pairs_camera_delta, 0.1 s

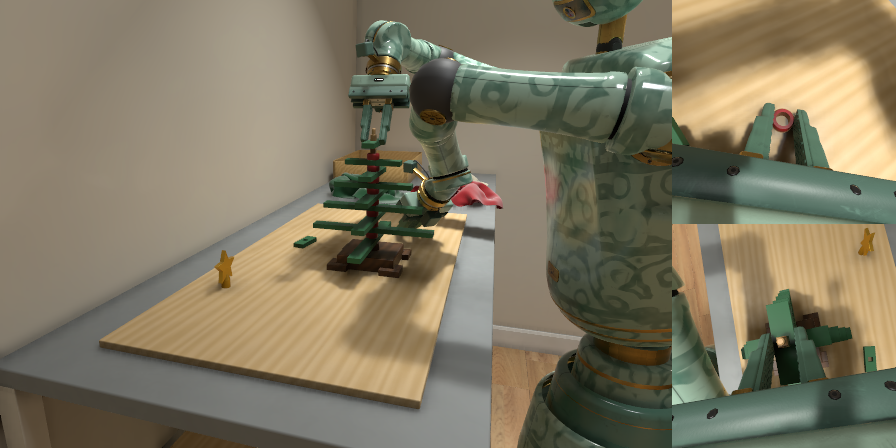R 70 -162 902, -15 95 -27, -95 -7 30, 23. L 164 11 1134, -31 54 78, 89 -11 43, 22. Base. Camera 341, 0 -96 -26

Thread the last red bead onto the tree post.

R: position x=+0 y=+11 z=+3 grip=-23 | L: position x=+0 y=+1 z=+0 grip=-22 | base forward=+0 left=+0 turn_left=+0.0
